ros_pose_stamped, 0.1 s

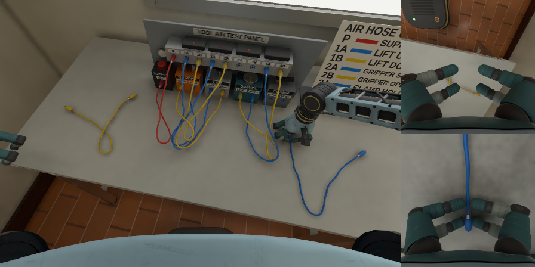R 463 -316 -8, -1 0 -100, 10 100 0, 7, tips 19 -11 108, 19 11 108, -19 13 108, -19 -13 108. L 302 453 191, 0 0 -100, 0 100 0, 28, tips 19 22 109, 19 -22 109, -19 -22 109, -19 22 109. Base. Head 0 60. Camera 117 2 614, 51 0 -86, 0 -100 0
right_pose: {position: {x: 0.4629, y: -0.3161, z: -0.0083}, orientation: {x: -0.048, y: -0.999, z: -0.001, w: 0.003}}
right_gripper: {position: 0.0067}
right_thumb: {thumb_x: 0.0186, thumb_y: -0.0114, thumb_z: 0.1084}
right_index: {index_x: 0.0186, index_y: 0.0115, index_z: 0.1084}
right_middle: {middle_x: -0.0186, middle_y: 0.0131, middle_z: 0.1082}
right_ring: {ring_x: -0.0186, ring_y: -0.0129, ring_z: 0.1082}
left_pose: {position: {x: 0.3022, y: 0.4530, z: 0.1914}, orientation: {x: 0.001, y: 1.000, z: -0.001, w: 0.002}}
left_gripper: {position: 0.0283}
left_thumb: {thumb_x: 0.0185, thumb_y: 0.0223, thumb_z: 0.1091}
left_index: {index_x: 0.0186, index_y: -0.0222, index_z: 0.1090}
left_middle: {middle_x: -0.0186, middle_y: -0.0219, middle_z: 0.1088}
left_ring: {ring_x: -0.0186, ring_y: 0.0221, ring_z: 0.1092}
base: {forward: 0.0000, left: 0.0000, turn_left: 0.000}
head: {pan: -0.002, tilt: 1.040}

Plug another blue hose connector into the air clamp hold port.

right_pose: {position: {x: 0.4614, y: -0.3160, z: -0.0169}, orientation: {x: -0.048, y: -0.999, z: -0.001, w: 0.006}}
right_gripper: {position: 0.0000}
right_thumb: {thumb_x: 0.0186, thumb_y: -0.0074, thumb_z: 0.1090}
right_index: {index_x: 0.0186, index_y: 0.0075, index_z: 0.1094}
right_middle: {middle_x: -0.0186, middle_y: 0.0146, middle_z: 0.1089}
right_ring: {ring_x: -0.0186, ring_y: -0.0143, ring_z: 0.1088}
left_pose: {position: {x: 0.3034, y: 0.4527, z: 0.1912}, orientation: {x: 0.001, y: 1.000, z: 0.000, w: 0.001}}
left_gripper: {position: 0.0287}
left_thumb: {thumb_x: 0.0186, thumb_y: 0.0224, thumb_z: 0.1090}
left_index: {index_x: 0.0186, index_y: -0.0217, index_z: 0.1091}
left_middle: {middle_x: -0.0186, middle_y: -0.0218, middle_z: 0.1090}
left_ring: {ring_x: -0.0186, ring_y: 0.0220, ring_z: 0.1089}
base: {forward: -0.0001, left: 0.0000, turn_left: 0.000}
